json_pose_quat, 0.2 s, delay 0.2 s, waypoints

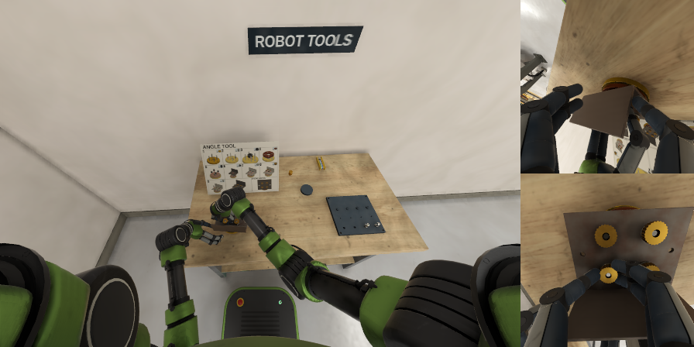R 457 175 71, 0 -1 -100, -1 -100 1, 15, tips 0 -17 144, 12 14 145, -12 16 146. L 393 210 86, 17 -61 -77, 76 58 -29, 70, tips 0 44 145, 12 -42 146, -12 -42 147. Base. Head 0 52. Camera 108 2 887, 62 0 -78, 0 -100 0
{"right": {"position": [0.457, 0.175, 0.071], "rotation": [0.004, 1.000, -0.006, 0.000], "gripper": 0.015, "thumb": [0.000, -0.017, 0.144], "index": [0.012, 0.014, 0.145], "middle": [-0.012, 0.016, 0.146]}, "left": {"position": [0.393, 0.210, 0.086], "rotation": [0.213, 0.375, 0.864, -0.260], "gripper": 0.070, "thumb": [0.000, 0.044, 0.145], "index": [0.012, -0.042, 0.146], "middle": [-0.012, -0.042, 0.147]}, "base": [0.000, 0.000, 0.000], "head": [0.001, 0.901]}

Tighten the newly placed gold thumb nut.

{"right": {"rotation": [0.000, 0.984, -0.180, -0.002], "gripper": 0.001, "thumb": [0.000, 0.002, 0.136], "index": [0.012, 0.003, 0.141], "middle": [-0.012, 0.001, 0.140]}, "left": {"position": [0.393, 0.209, 0.087], "rotation": [0.208, 0.378, 0.865, -0.257], "index": [0.012, -0.043, 0.147], "middle": [-0.012, -0.043, 0.147]}, "head": [-0.014, 0.897]}
